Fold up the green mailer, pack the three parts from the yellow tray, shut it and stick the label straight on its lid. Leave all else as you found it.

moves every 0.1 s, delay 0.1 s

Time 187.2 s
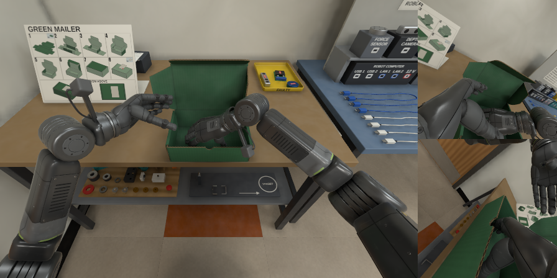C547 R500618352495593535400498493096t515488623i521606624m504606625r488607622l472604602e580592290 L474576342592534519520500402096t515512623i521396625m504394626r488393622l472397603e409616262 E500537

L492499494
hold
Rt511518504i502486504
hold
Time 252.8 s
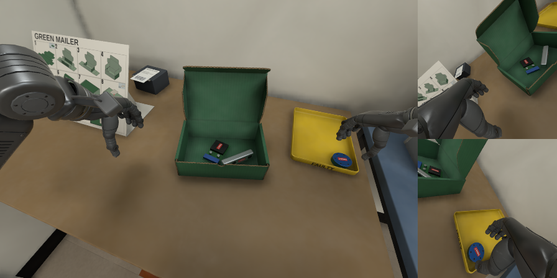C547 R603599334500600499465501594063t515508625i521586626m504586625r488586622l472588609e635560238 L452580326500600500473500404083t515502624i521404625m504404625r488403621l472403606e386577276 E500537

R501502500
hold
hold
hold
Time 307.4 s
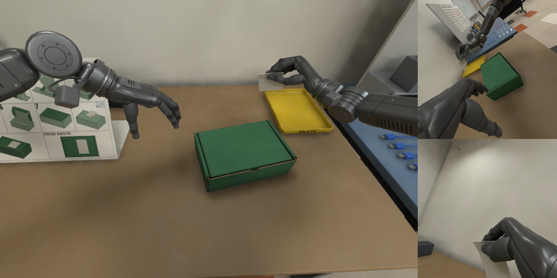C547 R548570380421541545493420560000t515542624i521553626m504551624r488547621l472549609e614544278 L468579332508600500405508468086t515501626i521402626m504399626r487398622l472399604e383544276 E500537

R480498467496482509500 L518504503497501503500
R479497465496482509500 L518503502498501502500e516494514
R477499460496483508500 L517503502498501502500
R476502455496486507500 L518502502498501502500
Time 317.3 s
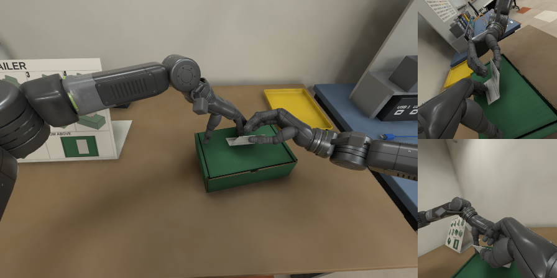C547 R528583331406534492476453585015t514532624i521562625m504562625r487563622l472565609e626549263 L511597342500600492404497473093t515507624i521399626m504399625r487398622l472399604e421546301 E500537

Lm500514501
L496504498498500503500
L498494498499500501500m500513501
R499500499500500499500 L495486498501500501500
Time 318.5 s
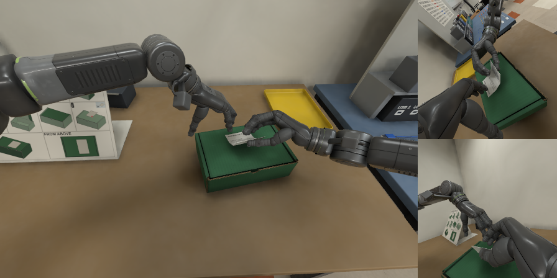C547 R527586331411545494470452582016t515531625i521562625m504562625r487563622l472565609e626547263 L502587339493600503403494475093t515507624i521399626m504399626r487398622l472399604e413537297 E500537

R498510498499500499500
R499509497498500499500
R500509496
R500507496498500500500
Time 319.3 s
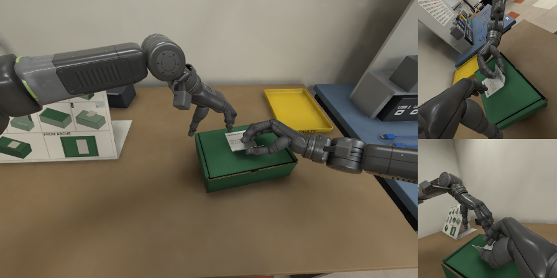C547 R527593330412547492469455584015t515532624i521562625m504562625r487563622l472565609e625550264 L502587339493600503403494475093t515507624i521399626m504399626r487398622l472399604e413537297 E500537

L505506500
L512513501
Rt500499500 L516517502499500500500
L515515502
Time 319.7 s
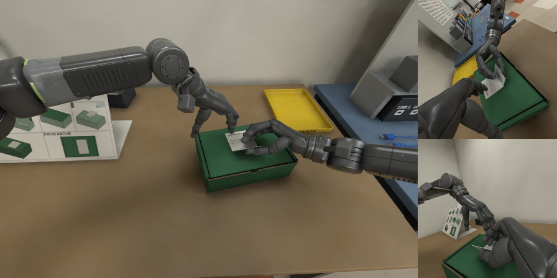C547 R527593330412547492469455584015t515532624i521562625m504562625r487563622l472565609e625550264 L503589339493600503403494475093t515507624i521399626m504399626r487398622l472399604e415539298 E500537

L510513500
L504510500
L500508499500500499500
L499508499
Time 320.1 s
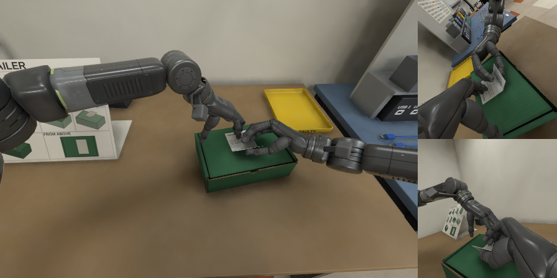C547 R527593329412547492469455584016t515531624i521562625m504562625r487563622l472565609e625550264 L509595340493600502403493475093t515507624i521399626m504399626r487398622l472399604e419542300 E500537

L499508499
Rt500501501 L499510499
hold
L498509499m500498501
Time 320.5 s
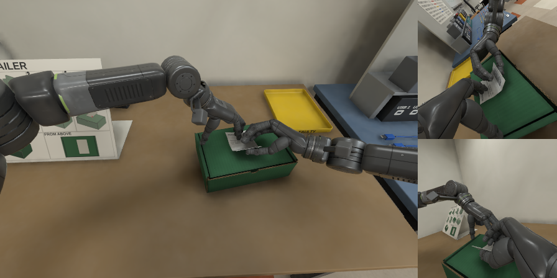C547 R527593330412547492469455584016t515531624i521562625m504562625r487563622l472565609e625550264 L509598341495600503403496475093t515507624i521399626m504400625r487398622l472399604e419544300 E500537

hold
Lm499497502
Rt500500499 Lm499496502
hold
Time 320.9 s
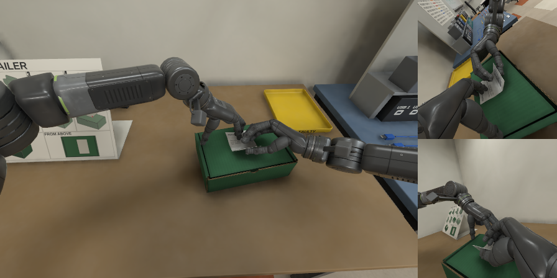C547 R527593330412547492469455584015t515532625i521562625m504562625r487563622l472565609e625550265 L510598341496600503403497475092t515507624i521399626m505401624r487398622l472399604e419544300 E500537

Lm499495502
hold
Rt500499500 Lm498494502
Lm498494501
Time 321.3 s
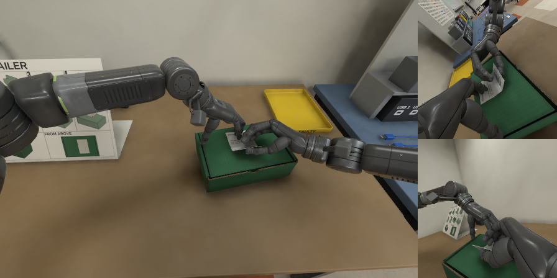C547 R527593330412547492469455584015t515532624i521562625m504562625r487563622l472565609e625550265 L510598341497600503403498475092t515507624i521399626m505401625r487398622l472399604e419544300 E500537

R500499498
R501499496 Lm498493501
R501499496t501500500
R501499496
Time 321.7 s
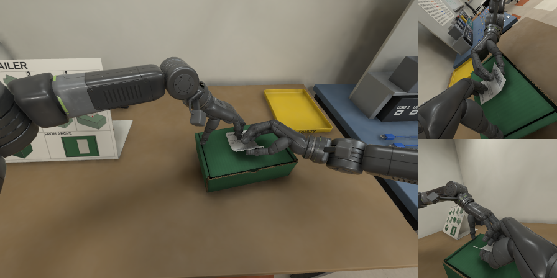C547 R527593329412547492469455584016t515531624i521562625m504562625r487563622l472565609e626550264 L510598341497600504403498475092t515507624i521399626m504401626r487398622l472399604e419544300 E500537

R501499496 Lm498492500
R501498496
hold
Lm498492500
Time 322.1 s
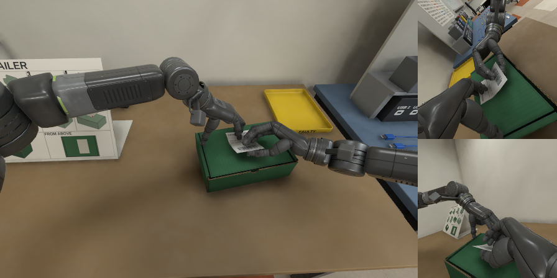C547 R527593328412547493469455584014t514533624i521562625m504562625r487563622l472565609e626550263 L510598341497600503403498475093t515507624i521399626m504400625r487398622l472399604e419544300 E500537

Lm498491500
hold
hold
hold
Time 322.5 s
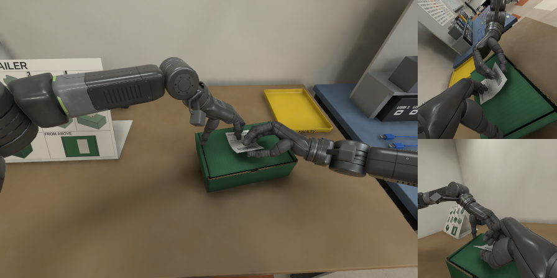C547 R527592328412547492469455584016t515531624i521562625m504562625r487563622l472565609e627550263 L510598341497600503403498475093t515507624i521399626m504400625r487398622l472399604e418544300 E500537

Lm498491500
R500500501
Lm499490500
hold
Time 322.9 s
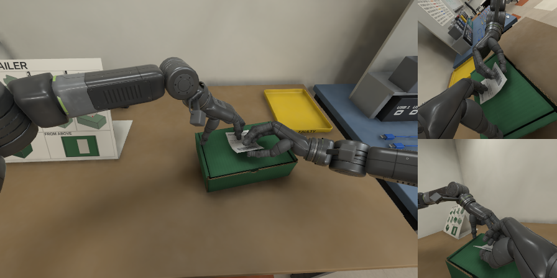C547 R527592328412547492469455584016t515531624i521562625m504562625r487563622l472565609e627550263 L510598341497600503403498475093t515507624i521399626m504400625r487398622l472399604e418544300 E500537

hold
R501499496
R502499492 Lm498490500
R502498490 Lm498489500
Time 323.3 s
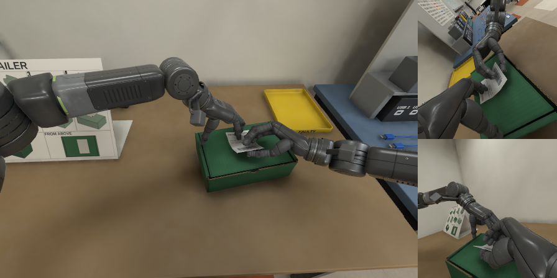C547 R528592327412547492469455584016t515531624i521562625m504562625r487563622l472565609e627550263 L510598341497600503403498475093t515507624i521399626m504400625r487398622l472399604e419544300 E500537

R502498491
hold
hold
hold
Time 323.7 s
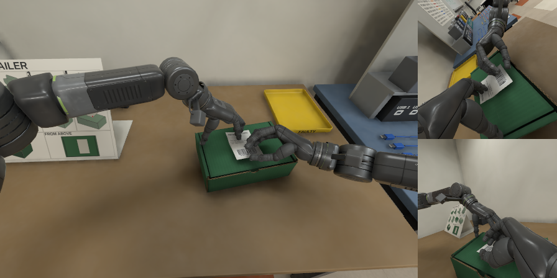C547 R528592324412547493469455584016t515531624i521562625m504562625r487563622l472565609e628550260 L509598341497600503403498475093t515507624i521399626m504399625r487398622l472399604e418544300 E500537

R512484497501501500500 L499502499499500502500
R527471495503502501500e514493469 L499495499500500500500e499495499
R540469496505504502500m500501500e518501457 L500488499e501491499
R546478497507506502500e516510457 L501481499m500503500e503489499
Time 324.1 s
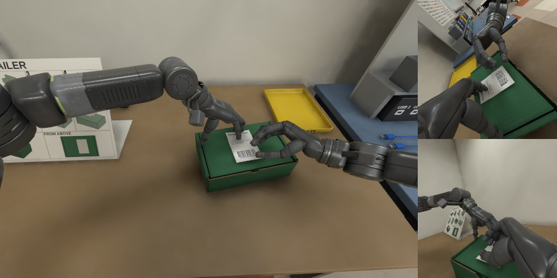C547 R533586323412547495470453583016t515531624i521562625m504562625r487563622l472565609e631548253 L509597340497600503403498475096t515507624i521399626m503390625r487398622l472399604e418544299 E500537

R549483499508507503500 L504483502498500500500m501508500
R549485500508507503500 L507489506496500498500m501509500
R548485501508507503500 L510495509495500497500m501506500
R547486501508507503500 L512499510494500497500
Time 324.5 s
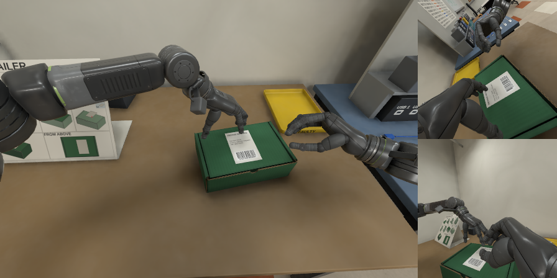C547 R553579323410543508480444580016t515531624i521562625m504563625r487563622l472565609e636552236 L511591342498600501403499475095t515507624i521399626m503396625r487398622l472399604e420542300 E500537

R541488500507506502500 L513501510494500496500
R531490500506505502500 L512501509495500496500
R517494499 L507500505
R506497499 L502499501499500499500
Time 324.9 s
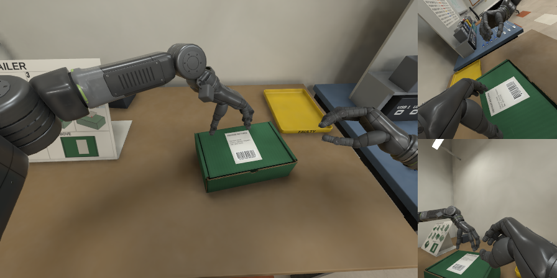C547 R570574324410539520489435576016t515531624i521562625m504563625r487563622l472565609e637555226 L516592346503600493403501475093t515507624i521399626m504399625r487398622l472399604e426546302 E500537

hold
hold
hold
hold
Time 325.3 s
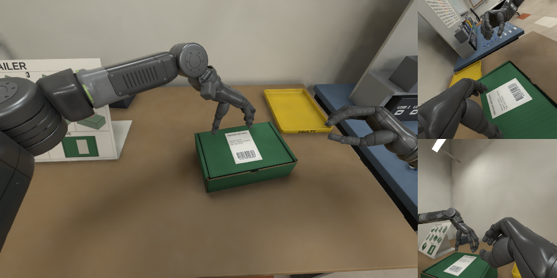C547 R572574324410538521490435575016t515531624i521562625m504563625r487563622l472565609e637555225 L517592346504600492403502475093t515507624i521399626m504399625r487398622l472399604e427546303 E500537

hold
R498499499
hold
R498498498
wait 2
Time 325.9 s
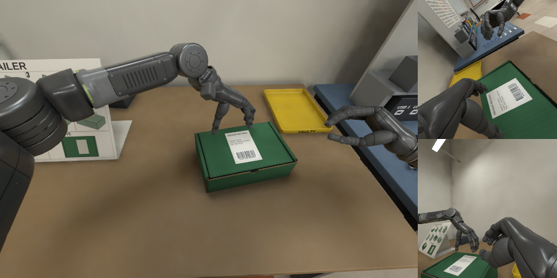C547 R571574324410538521490435575016t515531624i521562625m504563625r487563622l472565609e637555225 L517592346504600492403502475093t515507624i521399626m504399625r487398622l472399604e427546303 E500537

hold
Rt500494500i500506500m500506500r500506500l500506500 L502501500t500495500i500504500m500506500r500505500l500504502
Rt500488500i500512500m500511500r500510500l500511500 L506503501t500490500i500510500m500511500r500511500l500509504
Rt500484500i500516500m500515500r500514500l500515500 L509504502t500489500i500510500m500512500r500511500l500509504
Rt500482500i500518500m500516500r500517500l500517500 L509504502t500490499i500509499m500512500r500511500l500509503
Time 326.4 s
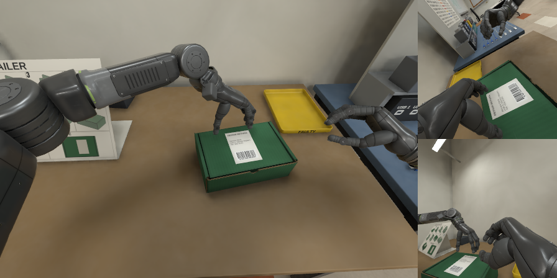C547 R571573324410538521490435575022t515529624i521565625m504565625r487566622l472568609e637555225 L518592347504600492403502475087t515504625i521402626m504402625r488401622l472401605e429547303 E500537

Rt500482500i500518500m500518500r500515500l501514500 L509504501t500490500i500509500m500512500r500511500l500509502
Rt500482500i500517500m500518500r500517500l501513498 L508504501t500489500i500510500m500512500r500512500l500513501
Rr500514500 L505507500t500488500i500512500m500512500r500512500l500512500
R499499499i500506500l500506498 L501510499t500490500i500511500m500505500r500505500l500509500
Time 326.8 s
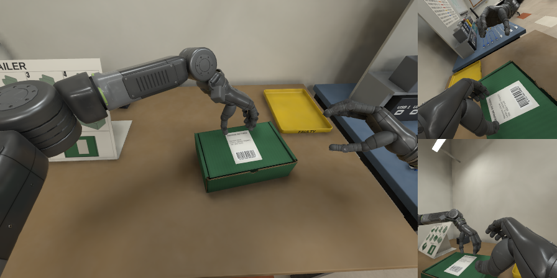C547 R571573324410538521490435575070t515505625i521590626m504589626r487587622l473590609e637555225 L522595348504600492403502475057t515490625i521417626m504419625r488418622l472416610e433548304 E500537

L499511499t500498500i500505500m500505500r500505500l500504500e501503500
Rl499503499 L498510500t500498500i500503500m500502500
L498508499t500497499i500503499
L498506499t500486497i500509498m500504499
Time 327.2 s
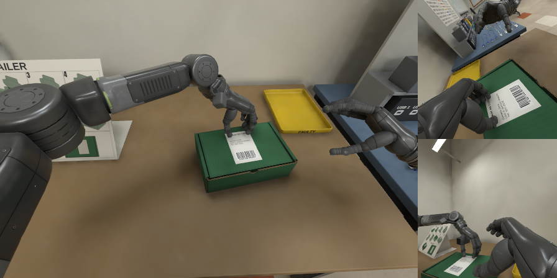C547 R571574324410538521490435575083t515498624i521596626m504595626r487597622l473596607e637555225 L523598348504600492403502475040t516482624i521426626m504427625r488426622l472425610e433549304 E500537

L499498499t501476494i500513497m500507498
L499489497
L501485488t499509502i500493501m500499501
L503488479
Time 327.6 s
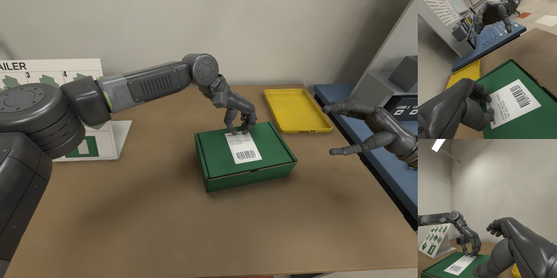C547 R571574324410538521490435575083t515498624i521596626m504595626r487597622l472597606e637555225 L523598348504600492403502475017t516465621i521437623m504431624r488427622l472425610e433549304 E500537

L504496475i500490502
L503502477e494494499
L502512485e497500500
L500518493
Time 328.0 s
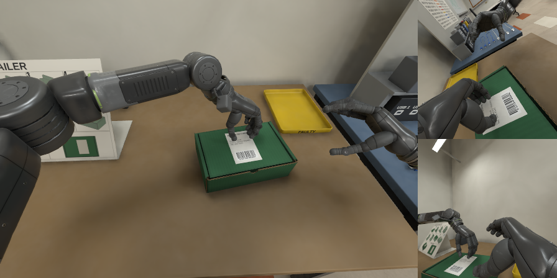C547 R571574324410538521490435575083t515498624i521596626m504595626r487597622l472597606e637555225 L525594340504600492403502475035t515478624i521428625m504428625r488427622l472425610e430546303 E500537

L500513498
L499505498m500499501
L499496498
L499488496m500498501
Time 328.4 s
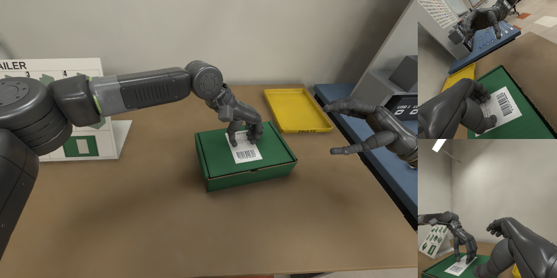C547 R571573324410538521490435575083t515498624i521596626m504595626r487597622l472597606e637555225 L525598338504600493403502475036t515479624i521427625m504429625r488427622l472425610e430547303 E500537

L501485489
L503489481
L504496476
L504502477m500501500e499493499
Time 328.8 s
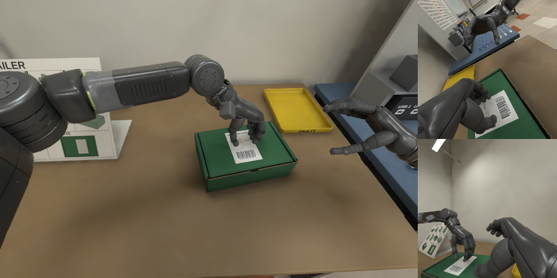C547 R571573323410538521490435575083t515498624i521596626m504595626r487597622l472597606e637555225 L526594334504600492403502475037t515479624i521427625m504427625r488427622l472425610e428544302 E500537

L502511485e501498500
L501518493
L499514497
L499506498
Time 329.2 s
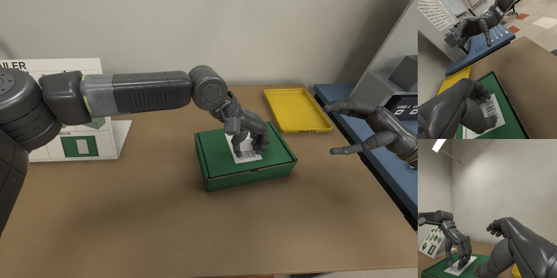C547 R571573324410538521490435575083t515498624i521596626m504595626r487597622l472597606e637555225 L527598328504600492403502475036t515479624i521427625m504428625r488427622l472425610e428543302 E500537

Lm500498500
Lm501498501
L498505499t501500501
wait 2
L496484498t500508500i500494500m500491501r500494500l500494500
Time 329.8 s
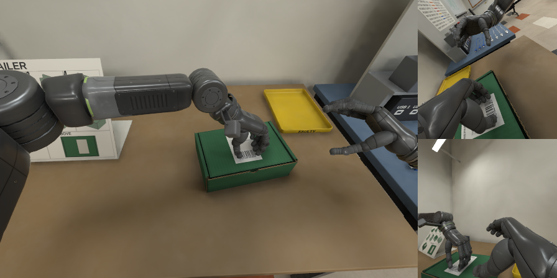C547 R571573324410538521490435575083t515498624i521596626m504595626r487597622l472597606e637555225 L527598328504600492403502475036t515479624i521427625m504428625r488427622l472425610e428544303 E500537

L491465496500499500500t500516500i500488500m500484501r500488500l501490500
L477458492502496498500t500519500i500483500m500481500r500485500l500485499e474475489
L461468487503493498500t500518500i500482500m500483499r500483500l500484497e459477483
L450477484504491498500t500511500m500490499r500488500e449481477
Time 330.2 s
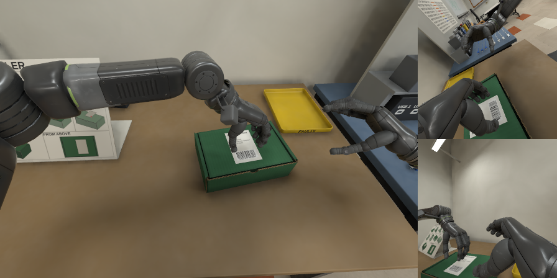C547 R571573324410538521490435575083t515498624i521596626m504595626r487597622l472597606e637555225 L523588326505600493404503473062t515492625i521416625m504414626r488416622l473414610e423538300 E500537

L448482484504490498500l500494498e449485473
L448485484503490498500m500499500e450491470
L449484484503490498500e451494466
L449485483503491498500e453498462
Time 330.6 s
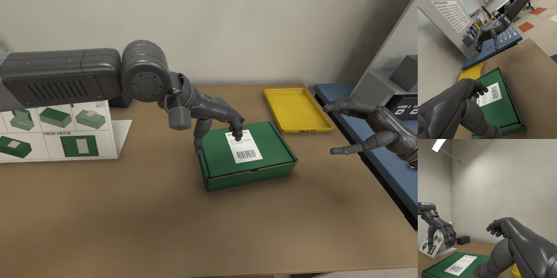C547 R571573324410538521490435575083t515498624i521596626m504595626r487597622l472597606e637555225 L503580321509600500409508460084t515503625i521404625m504404625r487404622l472404606e402531289 E500537

L450485484504491498500e455502460
L456487486503492498500e464503463
L466489490502494499500
L481494494
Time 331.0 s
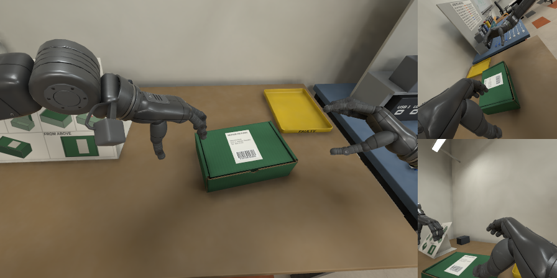C547 R571573324410538521490435575083t515498624i521596626m504595626r487597622l472597606e637555225 L486575316511599506414513450084t515503625i521404625m504404625r487404622l472403606e383532274 E500537

L493498497500499500500
hold
hold
hold
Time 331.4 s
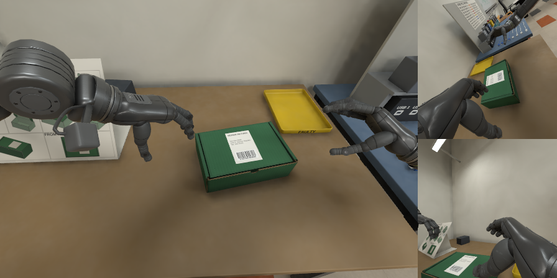C547 R572574324410538521490435575083t515498624i521596626m504595626r487597622l472597606e637555225 L479574314512599507416514447084t515503625i521404625m504404625r487404622l472403606e380533270 E500537

hold
hold
hold
hold
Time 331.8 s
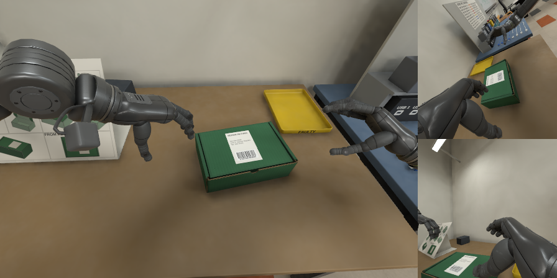C547 R572574324410538521490435575083t515498624i521596626m504595626r487597622l472597606e637555225 L479573314512599507416514447084t515503625i521404625m504404625r487404622l472403606e380533270 E500537

hold
hold
hold
hold
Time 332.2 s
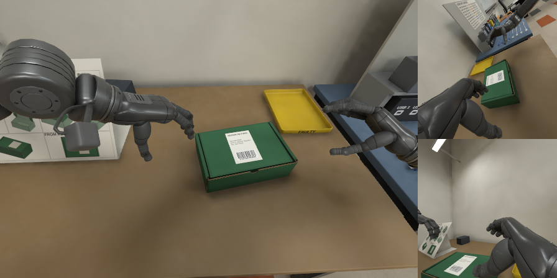C547 R572574324410538521490435575083t515498624i521596626m504595626r487597622l472597606e637555225 L479574314512599507416514447084t515503625i521404625m504404625r487404622l472403606e380533270 E500537

done
